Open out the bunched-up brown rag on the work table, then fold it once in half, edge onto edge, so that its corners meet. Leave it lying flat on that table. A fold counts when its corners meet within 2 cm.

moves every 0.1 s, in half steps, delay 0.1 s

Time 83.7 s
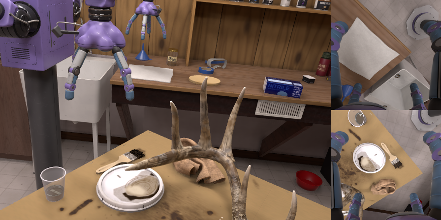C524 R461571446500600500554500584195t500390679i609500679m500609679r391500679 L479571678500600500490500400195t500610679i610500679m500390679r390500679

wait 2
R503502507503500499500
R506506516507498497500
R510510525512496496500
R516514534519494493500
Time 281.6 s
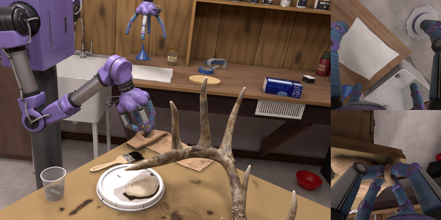C524 R494638506544590497580463547009t500486677i517503678m501515680r484500680 L479571678500600500491500400195t500610679i610500679m500390679r390500679

hold
Rt500512493i481497488m499478486r523500485
Rt500515492i477497486m499474483r527500483
Rt500518489i473497482m499470479r532500478
Rt500519488i471497480m499468477r533500477
Rt500512491i478497485m499476482r525499482
R500502500t500493499i500497496m499499494r501499494
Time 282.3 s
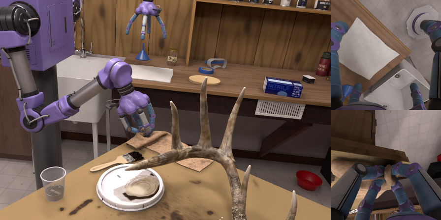C524 R494639506544590497580463548009t500487677i517503678m501515679r485501679 L479571678500600500491500400195t500610679i610500679m500390679r390500679

R500500500t500480501i521497501m499522499r478499499
R500498500t500474502i526497502m499528501r473500500
Rt500471503i528498503m499531503r470501502
R498498499t500474503i514499502m500515502r485500502
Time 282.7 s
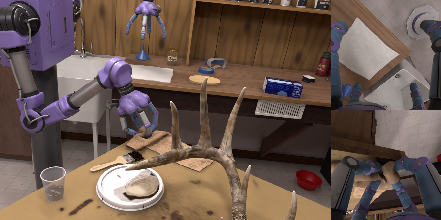C524 R494639506544590497580463548051t500468675i539500678m500539678r461500678 L479571678500600500491500400195t500610679i610500679m500390679r390500679

R498500499t500477504i505500501r495500501
Rm500499500
Rt500497503i494500498m500495498r505500498
R499506497t500506500i486500495m500487495r513500495
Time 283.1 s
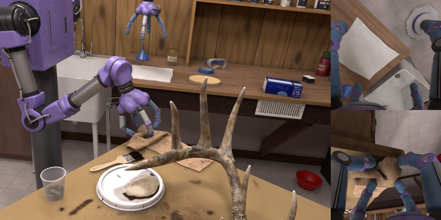C524 R494638506544590496580463548065t500458676i543500679m500543679r457500679 L479571678500600500491500400195t500610679i610500679m500390679r390500679

Rt500513497i478500491m500479491r521500491
Rt500512496i481500492m500481492r519500492
Rt500507498i491500497m500490497r509500497
Rt500500502i502500503m500501503r499500503
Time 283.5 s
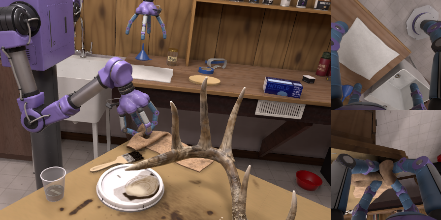C524 R494638506544590497580463548032t500471673i523500671m500523670r477500671 L479571678500600500490500400195t500610679i610500679m500390679r390500679

Rt500496504i508500505m500508505r492500505
Ri508500505m500508505r492500505
Rt500498502
R499494502t500498501i504500502m500504502r496500502
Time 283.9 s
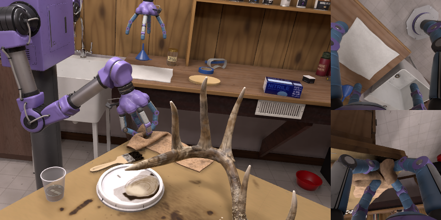C524 R494638506544590497580463548043t500468676i531500676m500531676r469500676 L479571678500600500491500400195t500610679i610500679m500390679r390500679

R497476501t500498502m500503502
R498454499i503500501r497500501
R502440497500502500500t500499501m500502501
R513440492497504501500r498500501
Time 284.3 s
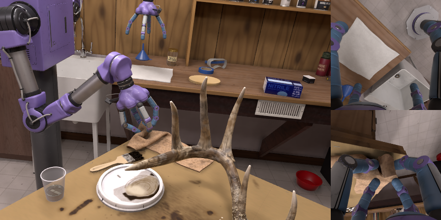C524 R494630505544590496580462547048t500466678i534500678m500534678r466500677 L479571678500600500491500400195t500610679i610500679m500390679r390500679

R539452477494510498500t500497501i504500502m500504501r497500502
R563468462493514496500t500491501i509500501m500509501r492500501
R579484451493518496500
R584492447493518493500
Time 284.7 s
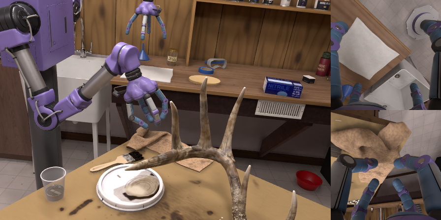C524 R506622498545589489583463541062t500459679i540500679m500540679r460500679 L479571678500600500491500400195t500610679i610500679m500390679r390500679

R586494448491518492500
R586494448489520491500
R587496447489520491500
R586496448489520491500
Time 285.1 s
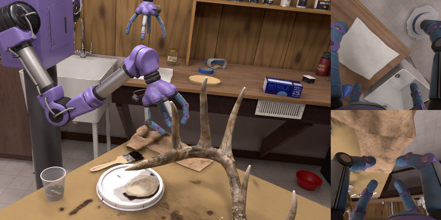C524 R524621487546586477587461531066t500457679i543500679m500543679r458500679 L479571678500600500491500400195t500610679i610500679m500390679r390500679

R583496449489518491500
R575496453491516492500
R560496463493514493500
R540496476493510496500
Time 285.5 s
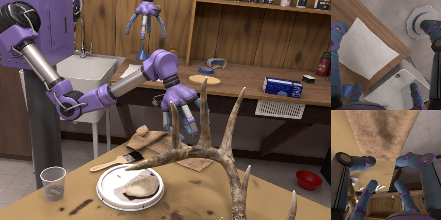C524 R540620476546582467589459523066t500457679i543500679m500543679r458500679 L480571678500600500490500400195t500610679i610500679m500390679r390500679

R519498489495504497500
hold
hold
hold
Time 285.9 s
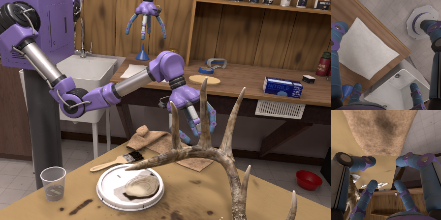C524 R542620475547581465588459522066t500457679i543500679m500543679r458500679 L479571678500600500491500400195t500610679i610500679m500390679r390500679

R502524501
R503546499
R504560500
R503560499
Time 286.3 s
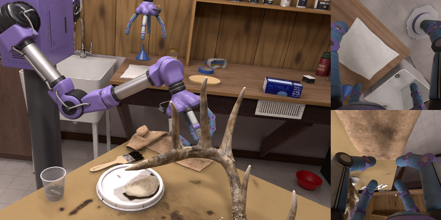C524 R543628475546581465588459522066t500457679i543500679m500543679r458500679 L480571678500600500491500400195t500610679i610500679m500390679r390500679

R503552499
R502538497
R504526491499500497500
R506516480498502496500
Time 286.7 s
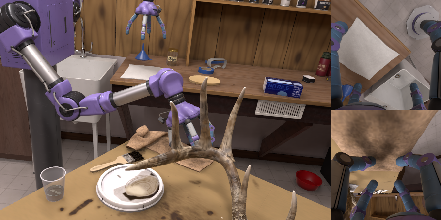C524 R544636474547581464588458522065t500458679i543500679m500543679r458500679 L479571678500600500491500400195t500610679i610500679m500390679r390500679

R506512468498502496500t500499500
R506510461496502495500
R507508457496502495500t500496501i501498501
R507508457496502495500t500495502i502497501
